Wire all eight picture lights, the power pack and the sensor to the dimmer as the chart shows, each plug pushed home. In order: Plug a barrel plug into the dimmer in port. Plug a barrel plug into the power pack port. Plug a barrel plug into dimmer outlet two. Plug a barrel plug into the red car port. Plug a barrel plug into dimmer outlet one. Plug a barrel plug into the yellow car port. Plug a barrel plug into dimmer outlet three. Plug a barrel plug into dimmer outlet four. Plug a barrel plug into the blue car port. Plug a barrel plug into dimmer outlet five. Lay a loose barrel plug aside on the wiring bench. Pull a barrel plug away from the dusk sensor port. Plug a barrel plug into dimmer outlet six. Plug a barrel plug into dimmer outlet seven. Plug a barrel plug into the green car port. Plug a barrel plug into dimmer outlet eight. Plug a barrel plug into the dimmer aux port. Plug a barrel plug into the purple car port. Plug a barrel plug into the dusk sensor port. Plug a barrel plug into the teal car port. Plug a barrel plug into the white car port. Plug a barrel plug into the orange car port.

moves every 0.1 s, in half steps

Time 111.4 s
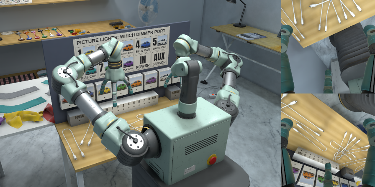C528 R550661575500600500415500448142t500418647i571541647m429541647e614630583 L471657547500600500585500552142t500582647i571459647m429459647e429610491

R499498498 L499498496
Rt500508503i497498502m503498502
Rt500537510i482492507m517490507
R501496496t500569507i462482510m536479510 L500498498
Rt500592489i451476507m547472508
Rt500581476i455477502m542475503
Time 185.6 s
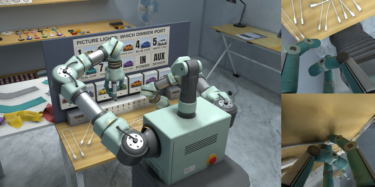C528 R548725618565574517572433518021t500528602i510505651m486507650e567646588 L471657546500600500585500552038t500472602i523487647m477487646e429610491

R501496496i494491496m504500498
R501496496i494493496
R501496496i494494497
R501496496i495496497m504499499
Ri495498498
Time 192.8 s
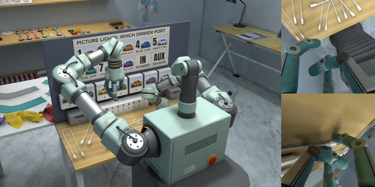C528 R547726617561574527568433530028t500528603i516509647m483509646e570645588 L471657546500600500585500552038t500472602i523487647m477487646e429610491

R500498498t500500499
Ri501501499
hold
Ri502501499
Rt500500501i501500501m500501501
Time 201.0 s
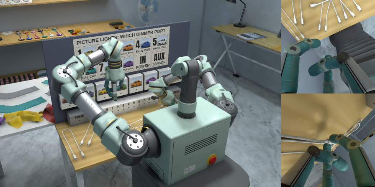C528 R552716624553574540559433545020t500528600i512505648m488504649e581635588 L471657546500600500585500552038t500472602i523487647m477487646e429610491

R524496530502458500500
R522496530500458500500
R522496530500458500500
R520496527500458500500e563508496
R521496525500458500500
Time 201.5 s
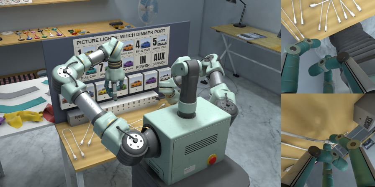C528 R557715633535574557539433563020t500528600i512505648m488504649e595633588 L471657546500600500585500552038t500472602i523487647m477487646e429610491

R519496525500458500500
R519494525502458500500
R519496523502458500500
R517496522502460500500
R517498524500460500500e567522485
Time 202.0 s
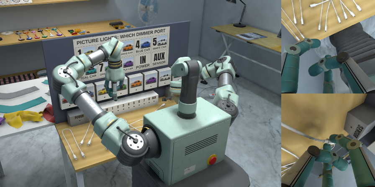C528 R561715639515574565517433572020t500528600i512505648m488504649e610635585 L471657546500600500585500552038t500472602i523487647m477487646e429610491

R515496524500458500500e570532481
R517496524500458500500e575540478
R517500522500458500500
R520500521500458500500e559532477
R518506519500458500500
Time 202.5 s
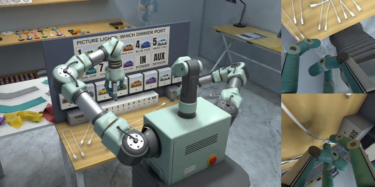C528 R564716645494575566492433574020t500528600i512505648m488504649e626642580 L471657546500600500585500552038t500472602i523487647m477487646e429610491

R516506518500458502500
R513506522500458502500e537526482
R509508525500460500500
R501506529500464500500
R495504532500470500500
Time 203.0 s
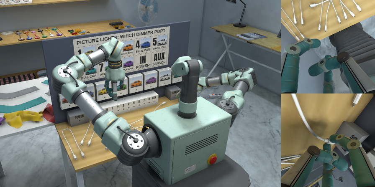C528 R566718651473575561470434569020t500528600i512505648m488503649e634646577 L471657546500600500585500552038t500472602i523487647m477487646e429610491

R488502532500478500500
R485500527502486500500
R490498518502492500500
hold
hold
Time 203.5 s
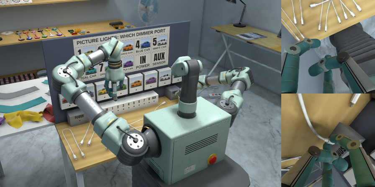C528 R563719657467575558462433564019t500528600i512505648m488503649e631646578 L471657547500600500585500552038t500472602i523487647m477487646e429610491

Rt500499499
hold
hold
Rt500500499
R499496496
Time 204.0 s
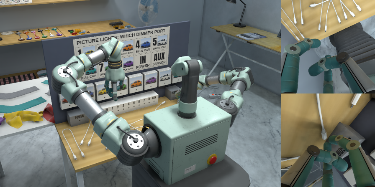C528 R564719657466575558462433564015t500527599i509505647m491503648e631646578 L471657546500600500585500552038t500472602i523487647m477487646e429610491

R497496495t500501500
Rt500501501
hold
Rt500499499
Rt500499500
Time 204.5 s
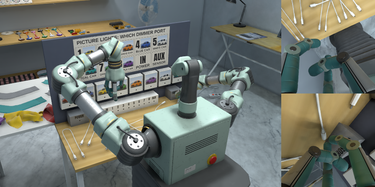C528 R563719657466575558462433564016t500528599i509505647m491503648e631646578 L471657546500600500585500552038t500472602i523487647m477487646e429610491

Rt500499500
Rt500500499 Lt500500501
Lt500508516i507496502m493496503
Rt500500499 Lt500538541i522487504m478487505
Lt500581547i536479503m466480503
Rt500500501 Lt500597529i538478499m459476498
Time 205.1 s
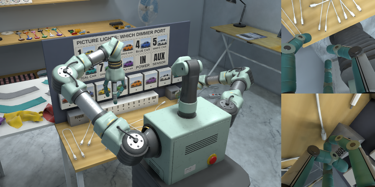C528 R563719657466575558462433564015t500527598i509505647m491503648e631646578 L471657546500600500585500552073t500523649i548472652m453473651e429610491

Rt500501502 Lt500570508i530483495
Lt500536495
Rt500500499 Lt500515495
Rt500499500 Li503498499m498499499
Rt500499500
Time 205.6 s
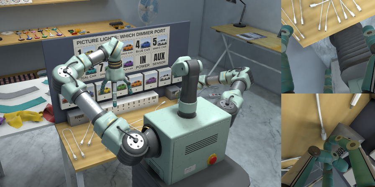C528 R563719657466575558462433564016t500527599i509505647m491503648e631646578 L471657546500600500585500552142t500581647i571459646m430459647e429610491

Rt500499499 Lt500499500i497501500m501501499
Lt500484500i490506500m509505499
Rt500500499 Lt500486500i490506500m509506499
Li490506500m510505500
Rt500501501 Lt500495500i490506500m510506500
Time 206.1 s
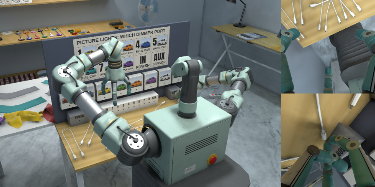C528 R563719657466575558462433564015t500527598i509505647m491503648e631646578 L471657546500600500585500552120t500567647i559466647m440465647e429610491

Rt500501502 Li490506500m511506500
Lt500496500i490506500m510506500
Rt500499499 Lt500495500i490506500m510506500
Rt500499500 Lt500493500i490506500m510506500
Rt500499499 Lt500492500i490506500m510506500
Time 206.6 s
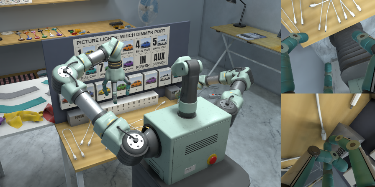C528 R563719657466575558462433564015t500527599i509505647m491503648e631646578 L471657546500600500585500552092t500559647i544475647m456474647e429610491

Rt500500499 Lt500491500i490506496m510506497
Lt500491500i490506492m510506493
Lt500491500i489506488m510506489
Rt500500501 Lt500491499i490506489m511506488
Lt500488493i490505493m510506492
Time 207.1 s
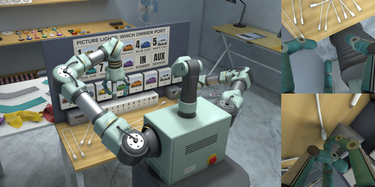C528 R563719657466575558462433564015t500527598i509505647m491503648e631646578 L471657546500600500585500552057t500545646i528484634m472484635e429610491

Rt500501502 Lt500488489i491505497m510505496
Lt500488487i491505499m509505499
Rt500500499 Lt500489492i495503500m505503500
Rt500499500 Lt500491496i496503500m504503500
Rt500499500 Lt500493499i497502500m503502500
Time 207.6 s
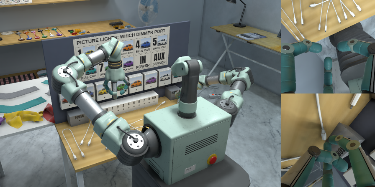C528 R563719657466575558462433564015t500527599i509505647m491503648e631646578 L471657546500600500585500552031t500527633i518489633m481489633e429610491

Rt500499499 Lt500495500
Lt500496500
Rt500500499 Lt500497499i499501499m501500499
Lt500494497i494503496m506503496
Rt500501501 Lt500499500i499500500m501500500
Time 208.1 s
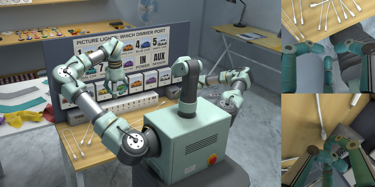C528 R563719657466575558462433564015t500527598i509505647m491503648e631646578 L471657546500600500585500552020t500520631i514492631m486491631e429610491

Rt500501502 Lt500496498i495503497m505503497
Rt500501501 Lt500499501i503498502m497499502
Rt500500499 Lt500499501
Rt500499499
Lm498499501
Rt500499499
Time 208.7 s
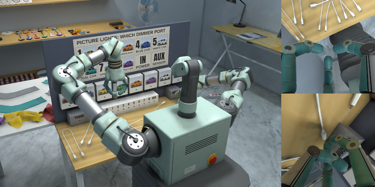C528 R563719657466575558462433564015t500526598i509505647m491503648e631646578 L471657546500600500585500552022t500519633i516490632m484491632e429610491

Rt500500499
L499498496
Rt500501501
L497498495
Rt500501502
L499498496
Rt500499499
Rt500499500
Rt500499500
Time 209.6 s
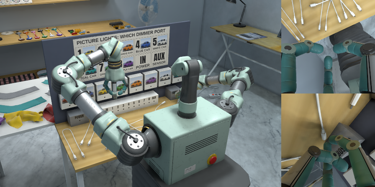C528 R563719657466575558462433564015t500527599i509505647m491503648e631646578 L471657546500600500585500552022t500519633i516490632m483491632e429610491

Rt500500499
hold
Rt500500499
Rt500500501
hold
Rt500501502i503502500m498503500
hold
Rt500500499
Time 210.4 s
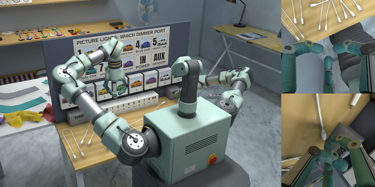C528 R563719657466575558462433564019t500528600i511506647m490505648e631646578 L471657546500600500585500552022t500519633i516490632m483491632e429610491

Rt500499500i503502500m497502500
Rt500499500i503502500m497502500
Rt500499499m497502500
Ri503502500m497502500
Rt500500499i503502500m497502500
Rm497502500
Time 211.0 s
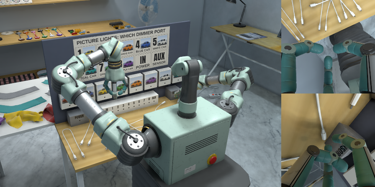C528 R563719657466575558462433564025t500527598i516509647m485508648e631646578 L471657546500600500585500552022t500519633i516490632m483491632e429610491

Rt500501501i503502499m497502499
Rt500501502m497502500
Rt500501502m497502499
Rt500501502m498501499
Rt500501502
R499496496500502500500t500500502
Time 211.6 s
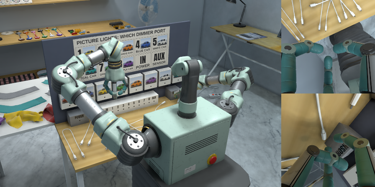C528 R563719657466575558462433564031t500528601i518511646m482511646e631646578 L471657546500600500585500552022t500519633i516490632m483491632e429610491

R499498496500506500500
R497498493500512500500t500500501
R497498493500520500500
R496496493500528500500
R496498493500536500500
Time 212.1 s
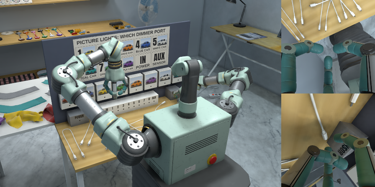C528 R563719656475575561472434569031t500528603i518511646m482511646e630647579 L471657546500600500585500552022t500519633i516490632m483491632e429610491

R494498492500540500500
R494498492500542500500
R496498493502542500500
R495498495502542499500
R495500497502544499500
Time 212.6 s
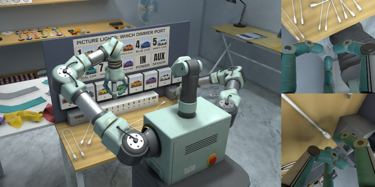C528 R563720655496574567496433574031t500528603i518511646m482511646e622647583 L471657546500600500585500552022t500519633i516490632m483491632e429610491

R493502496500544498500
R493508496500542500500
R492512498500536500500
R494514501500528500500
R495514503500518500500
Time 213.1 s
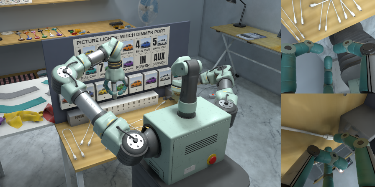C528 R562723656515574565517433573031t500528603i518511646m482511646e610647587 L470657546500600500585500552022t500519633i516490632m483491632e429610491

R498516501
R498514500
R499510498
R499506498
R499504498
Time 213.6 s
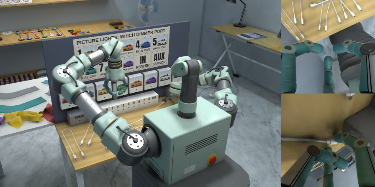C528 R562726656516575565518433572032t500528603i518511646m482511646e608649588 L471657546500600500585500552022t500519633i516490632m483491632e429610491

hold
hold
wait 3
Ri495497501m505497501
hold
Ri495497501m505497501
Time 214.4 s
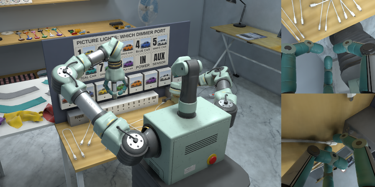C528 R561726656516575565518433572028t500528603i516509647m484510647e607650588 L471657546500600500585500552022t500519633i516490632m483491632e429610491

R501498496i495497501m505497501
Ri495497500m505496500
Ri495496500
Ri495496500m504495500
Ri495495499m505494499
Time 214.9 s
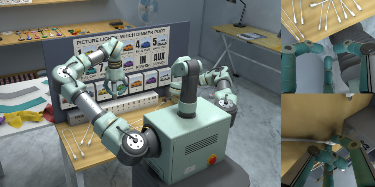C528 R561726656516574565518433572023t500528603i512508649m487508649e607650588 L470657546500600500585500552022t500519633i516490632m483491632e429610491

hold
hold
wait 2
R501502496
R501500496
R501498496
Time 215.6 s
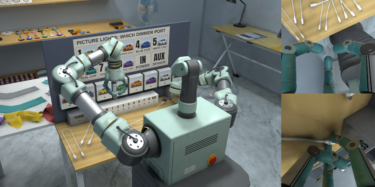C528 R561725656516574565518433572022t500528603i512506650m488507650e607649588 L470657546500600500585500552022t500519633i516490632m483491632e429610491

R499498496
R499496496500502500500
R499496496i495498498m504497498
R501494496
R501492496
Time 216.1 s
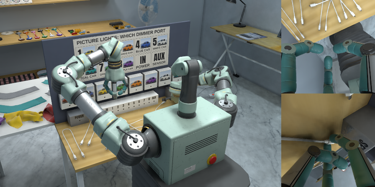C528 R561725656516574565519433572020t500528603i512505649m488505650e607649588 L471657546500600500585500552022t500519633i516490632m483491632e429610491

R501488496t500500499i495498499
R501486496m505498499
R501486496
R501486494
R501486494
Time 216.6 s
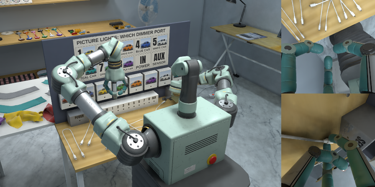C528 R562723656516574565519433572019t500528602i511503650m488504650e608648587 L471657546500600500585500552022t500519633i516490632m483491632e429610491

hold
hold
Rt500499498
Rt500499499
hold
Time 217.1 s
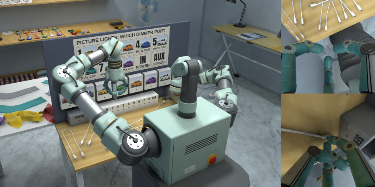C528 R562722655516574565519433572014t500528600i507503649m492503649e609647587 L471657546500600500585500552022t500519633i516490632m483491632e429610491

Rt500500501
hold
hold
Rt500500498
hold
Rt500499498
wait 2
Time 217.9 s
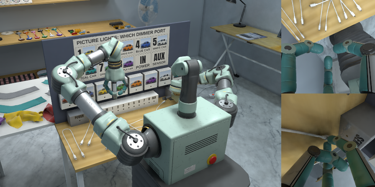C528 R562723655516574565519433572013t500527599i507503649m492503649e609647587 L471657546500600500585500552022t500519633i516490632m483491632e429610491

Rt500500501
Rt500501501
Rt500501501
Rt500501502
hold
Rt500500499
Rt500499498
hold
Rt500499499
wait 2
Rt500501501
hold
Rt500501502
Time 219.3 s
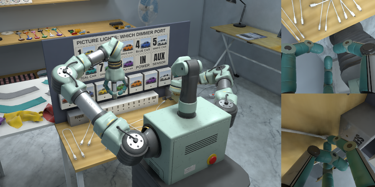C528 R562723655516574565519433572014t500528600i507503649m492503649e609647587 L471657546500600500585500552022t500519633i516490632m483491632e429610491

hold
Rt500499499
Rt500499498
hold
Rt500500499
hold
hold
Rt500500501
Rt500501502
hold
hold
Rt500499499
Rt500499498
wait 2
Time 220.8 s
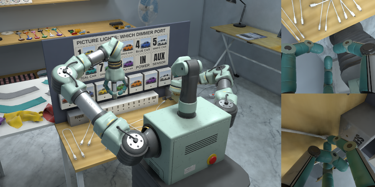C528 R562723655516574565519433572013t500527598i507503649m492503649e609647587 L471657546500600500585500552022t500519633i516490632m483491632e429610491

hold
Rt500500501
hold
Rt500501502
Rt500501502
hold
Rt500499499
Rt500499498
Rt500499498
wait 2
L499498496500494500500t500504500i504498500m496498500
Rt500501501 L497498495500490500500t500505500i505497500m495497500
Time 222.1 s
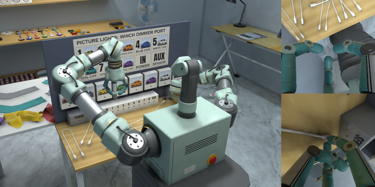C528 R562723655516574565519433572013t500527599i507503649m492503649e609647587 L471657546500600500585500553023t500520633i517490633m483490632e429610491

Rt500501502 L496498493500482500500i504498500
L494498492500476500500
L492500490500466500500
Rt500499499 L490502490502462500500
Rt500499498 L488504489502458500500
